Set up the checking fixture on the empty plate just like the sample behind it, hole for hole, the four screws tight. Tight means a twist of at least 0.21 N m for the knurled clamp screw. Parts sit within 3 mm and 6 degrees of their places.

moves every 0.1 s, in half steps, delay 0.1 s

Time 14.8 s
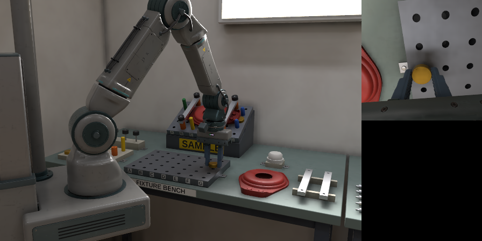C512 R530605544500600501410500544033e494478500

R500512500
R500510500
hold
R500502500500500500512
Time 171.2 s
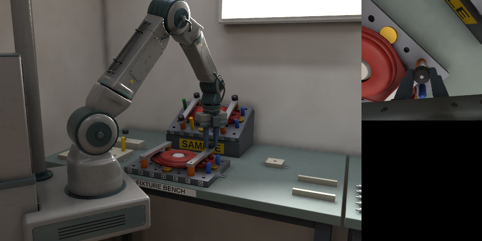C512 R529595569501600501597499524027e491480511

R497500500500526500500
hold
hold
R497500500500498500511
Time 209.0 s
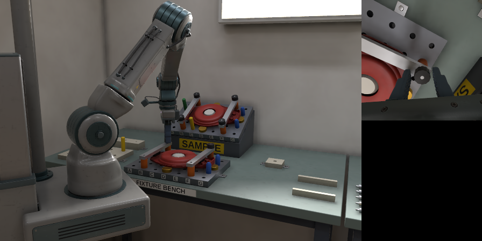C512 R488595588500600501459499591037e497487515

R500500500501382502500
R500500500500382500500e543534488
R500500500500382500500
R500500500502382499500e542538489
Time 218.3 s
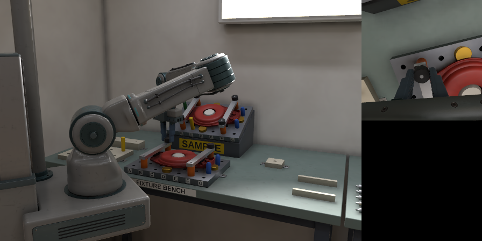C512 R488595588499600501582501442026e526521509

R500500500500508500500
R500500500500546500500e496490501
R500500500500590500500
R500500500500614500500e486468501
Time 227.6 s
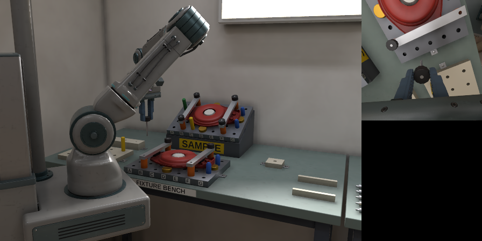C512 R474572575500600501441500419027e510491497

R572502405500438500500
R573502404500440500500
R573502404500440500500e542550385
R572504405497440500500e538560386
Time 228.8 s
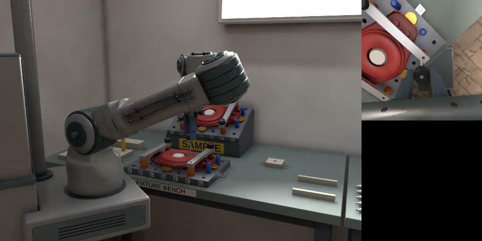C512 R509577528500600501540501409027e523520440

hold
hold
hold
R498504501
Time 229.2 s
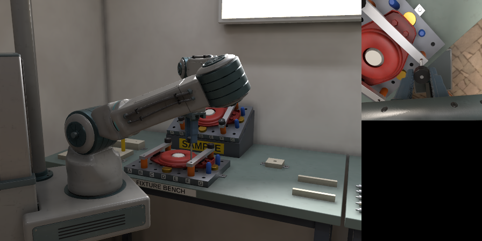C512 R510578528500600500541500409027e523520441

R497508500499500498500
R499510498
R500510500
R500512500
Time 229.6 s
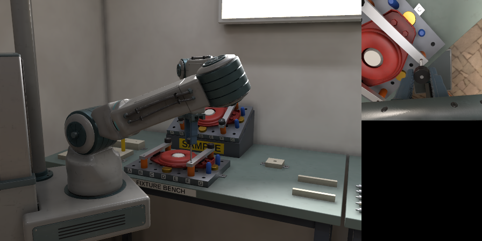C512 R509580528500600499541499409027e524520441

R500514500
R500514500
R500512500
R499512498
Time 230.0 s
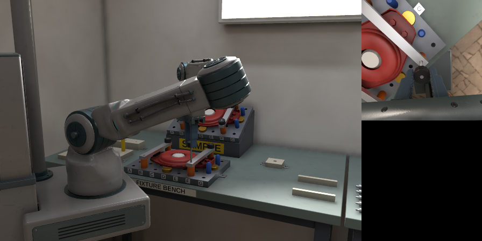C512 R509583528500600499541499409027e524521441

R499510498
R500506500
hold
hold
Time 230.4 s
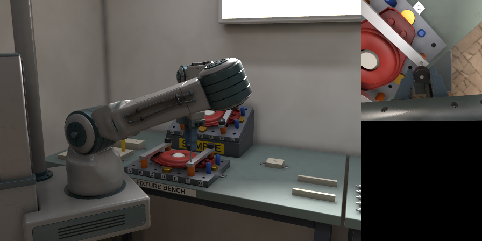C512 R509584528501600499541499409027e524522441

hold
R502514499
R500530500
R500540500
R500540500e510524503
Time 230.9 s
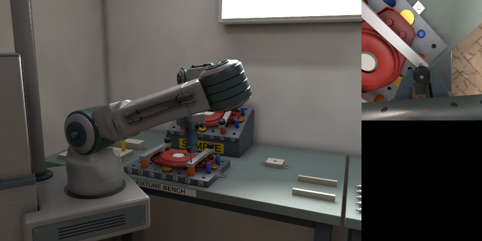C512 R509588528500600499541499409027e525524442

R499532498
R500522500
R500510500
R500504500500508500500
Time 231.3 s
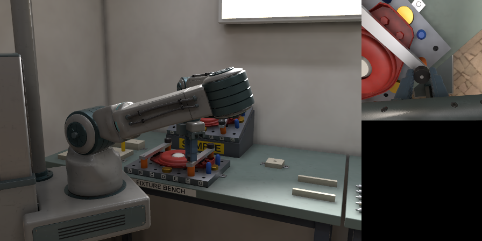C512 R509594528501600499541499409027e526527442

R498502501502546499500
R498502501502588499500e491472502
R498502501502614499500
R498502501502620499500e485460503
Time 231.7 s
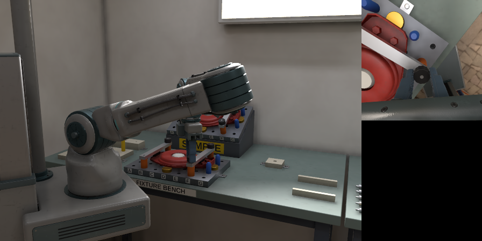C512 R509594528501600500502500400027e525521442

R498502501502620499500
R498502501503618500500e480456507
R498502501503618500500
R498502501502618499500e478454511
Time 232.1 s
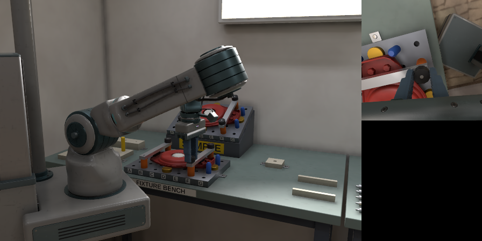C512 R510595528501600500420501440027e521512444

R497502500500618500500
R497502500502618499500e475452513
R497502500502620499500
R497502500502620499500e470450520
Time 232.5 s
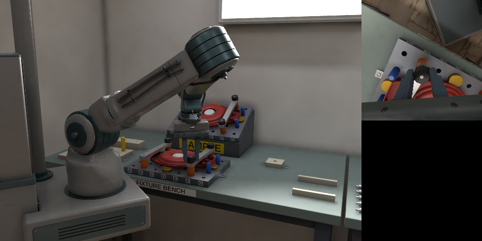C512 R510595528501600500402501519027e515502447

R497502500500618500500
R497502500502618499500e466448525
R497502500502618499500
R497502500502618499500e459448532
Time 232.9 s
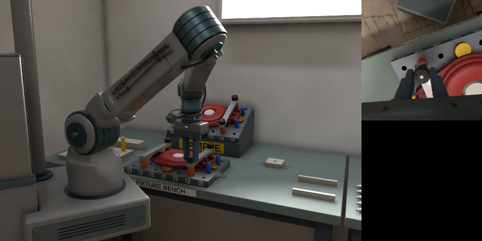C512 R510595528501600500440501580027e508491452

R497502500500620500500
R497502500500620500500e457452539
R497502500500618500500
R496502501500618500500e455456543
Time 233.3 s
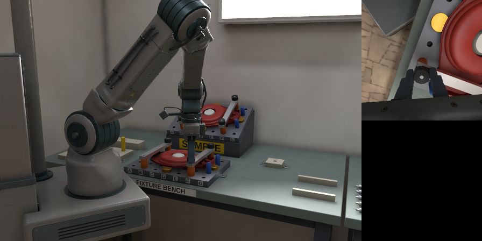C512 R510595528501600500519500598027e499481460

R496502501502618499500
R496502501502618499500e456464545
R497500500500618500500
R496502498500616500500
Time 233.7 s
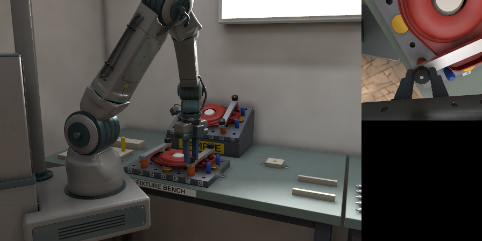C512 R510595528501600500586499552027e490473469

R494500499500596500500e452472553
R496500498500570500500e457478546
R497500500500538500500
hold
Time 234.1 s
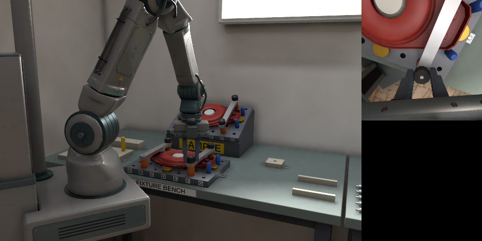C512 R510595528501600500600499491027e483469477

hold
R497500500500500500511
hold
R497500500500492500500
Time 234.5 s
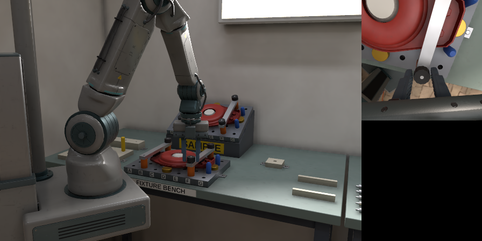C512 R509595528501600500600499490038e482469477

R498500501498452501500e498500504
R500500500498410501500
R500500500498386501500e522510476
R500500497500382500500
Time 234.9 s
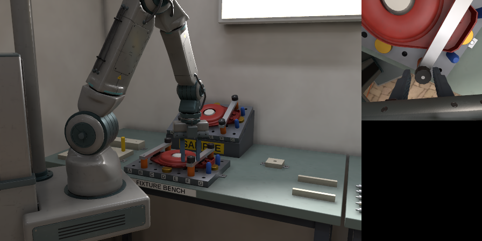C512 R509595528501600499591500541038e484470476

R502500499500382500500e538520460
R500500500498382501500
R500500500498382501500e547532456
R500500500498382501500
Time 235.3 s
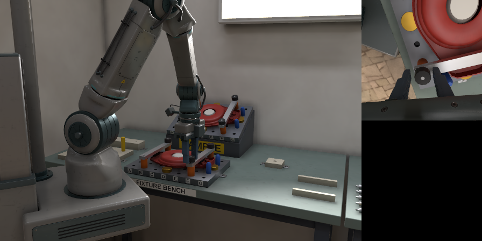C512 R509595528501600499531500595038e492474467

R500500500498382501500
R500500500498380501500e549544455
R500500500500382503500
R502500499500382503500
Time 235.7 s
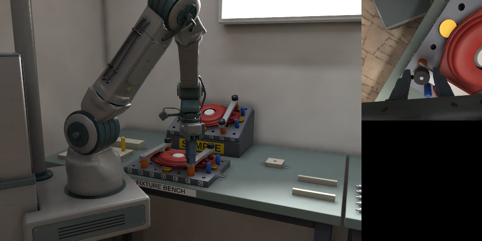C512 R509595528501600500459501591038e501483458

R501500502498382501500e546550464
R500502503500382500500
R500502500500382500500e544556468
R499500498498382501500
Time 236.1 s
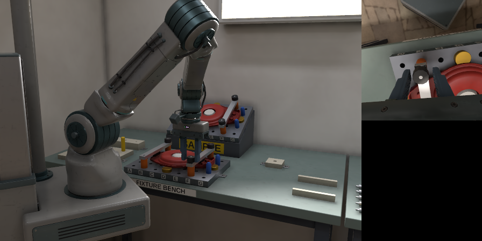C512 R509595528501600500405501531038e510493451

R500500500498382501500e537556476
R501500502498382501500
R500500500500382500500e532556479
R500500500499382498500
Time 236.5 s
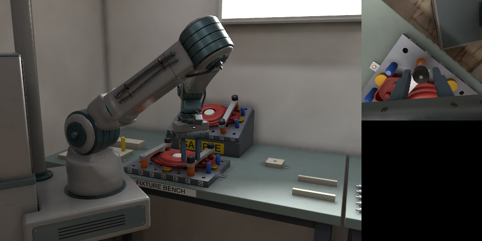C512 R509595528500600500413500450038e517504446

R500500500500382500500e527552486
R500500500498382501500
R500500500498382501500e525552489
R500500500497384500500
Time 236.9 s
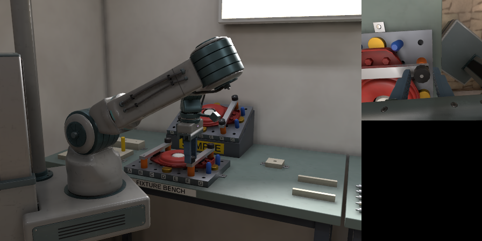C512 R509595528500600500479500402038e522514443

R500500500500404500500e516542495
R500500500500430500500
R502500499500462500500
R500500500
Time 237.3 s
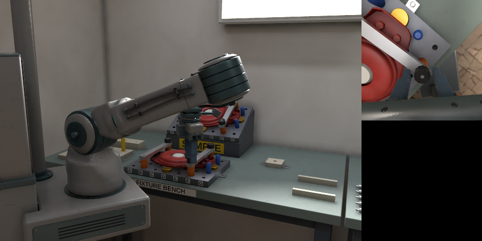C512 R509595528501600500541500409038e524520442

hold
R500500500500500500462
R500500500
hold
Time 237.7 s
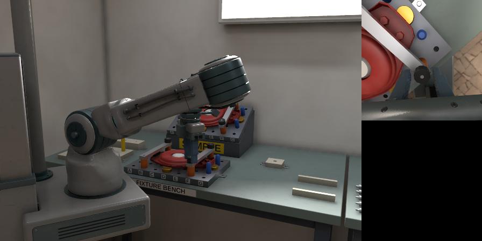C512 R509595528501600500542499409027e524520442

hold
R498500501500508500500
R498500501500548500500e494484502
R498500501500590500500
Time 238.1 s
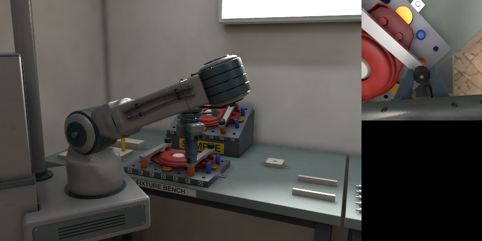C512 R509595528501600500521499402027e524519443

R498500501502614499500e482456506
R500500500502618499500
R500500500502618499500e478454511
R500500500502618499500
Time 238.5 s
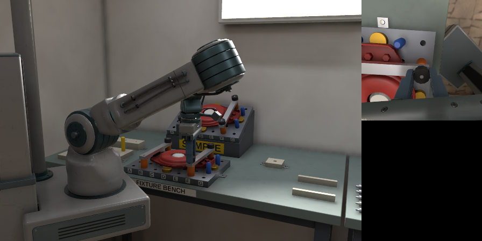C512 R509595528501600499451500413027e520510444

R500500500502618499500e473450514
R497500500502618499500
R497500500502618499500e470450520
R497500500502620499500
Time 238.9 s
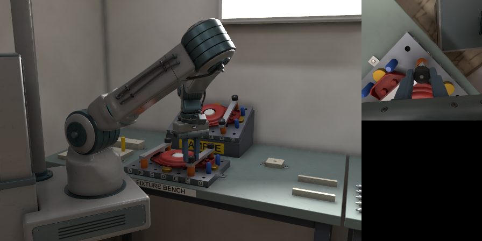C512 R510595528501600500403501477027e514499448

R497500500502620499500e466448525
R497500500500618500500
R497500500500618500500e459448532
R496500498500618500500
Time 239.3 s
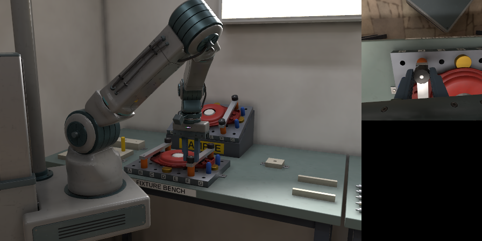C512 R510595528501600500425501566027e506488454

R496500498502618499500e454450536
R496500498502618499500
R496500498500620500500e455456543
R494500499500620500500
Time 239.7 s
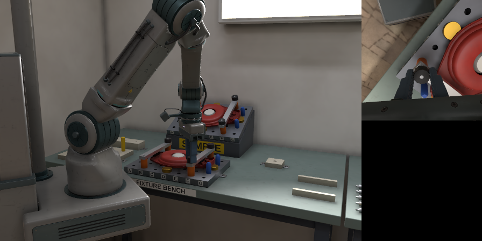C512 R510595528501600500488500599027e497478462

R494500499500618500500e454466546
R494500499500618500500
R494500499500618500500e461474541
R494500499500618500500
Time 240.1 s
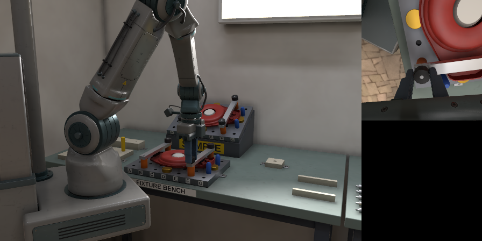C512 R510595528501600500566499575027e488472471

R496500501500618500500
R496500501500614500500e468484534
R496500501500596500500
R496500501500570500500
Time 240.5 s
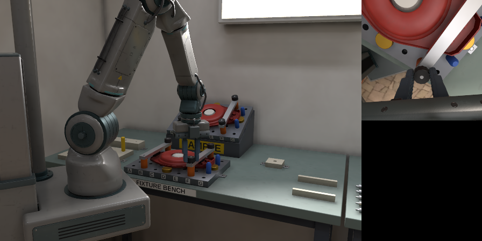C512 R510595528501600500600499501027e482469478

R496500501500538500500
hold
R496500501500502500500
hold
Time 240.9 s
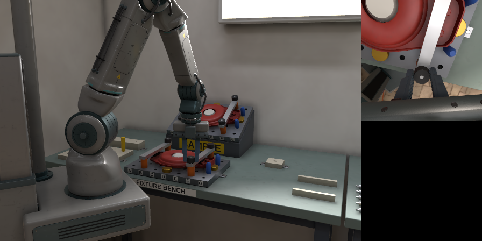C512 R510595528501600499599499490027e481468480

hold
R496500501500498500511
hold
hold
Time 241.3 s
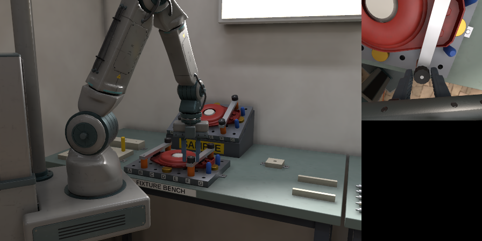C512 R509595528501600500599499490038e481468480

hold
R502500499500490500500
R499500498500452500500
R499500498500410500500
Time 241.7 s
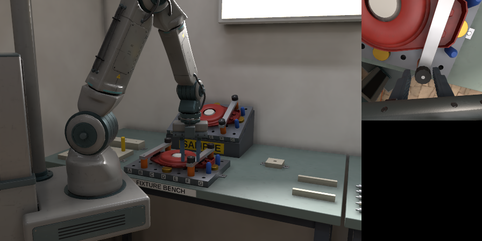C512 R509595528501600500600499503038e481468479

R500500500498388501500e528512470
R502500499498382501500
R502500499500382503500e539520462
R500500500500382503500
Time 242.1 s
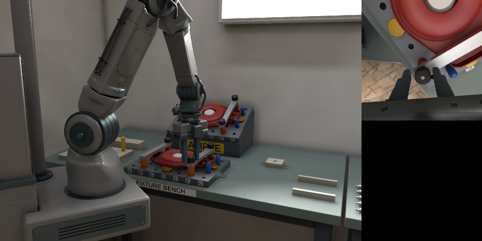C512 R509595528501600500567500575038e487471472

R500500500498382501500e545528457
R500500500500382500500
R500500500500382500500e547538453
R500500500498382501500
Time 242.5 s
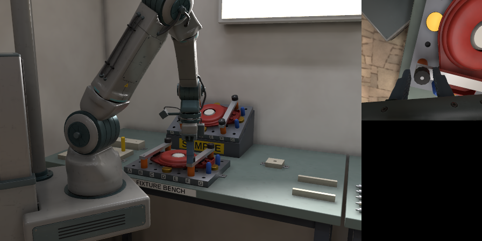C512 R509595528501600500479500598038e495477463

R501500502498382501500e550546456
R501500502498382501500
R500500500498382501500e546552461
R500500500498382501500
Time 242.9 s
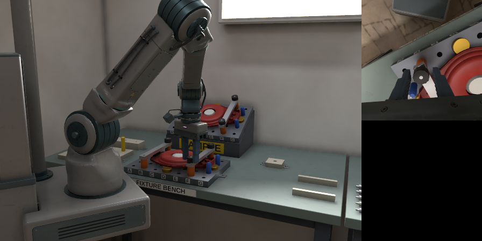C512 R509595528501600500413501550038e505487455

R500500500498382501500e542556466
R500500500498382501500
R500500500498382501500e538556474
R500500500500382500500
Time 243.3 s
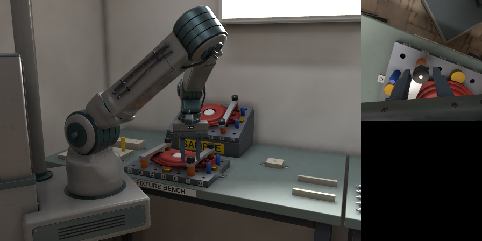C512 R509595528501600499405500469038e513498448

R500500500500382500500e533554478
R500500500498382501500
R500500500498382501500e528552487
R500502500498382501500
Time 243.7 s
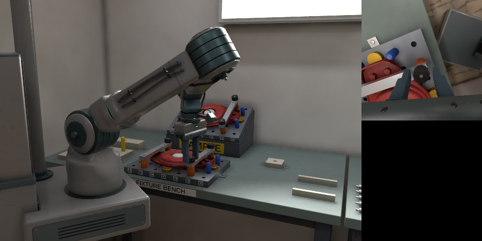C512 R509595528501600500450500414038e519509445

R500500500498382501500e525552489
R501500502500384500500
R500500500500404500500
R499500498499430498500e510526497
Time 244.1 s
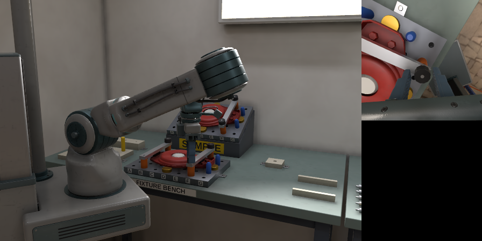C512 R509595528501600500531500405038e523518442

R500500500499462498500
R500500500500486500500
R500500500
R500500500500500500462
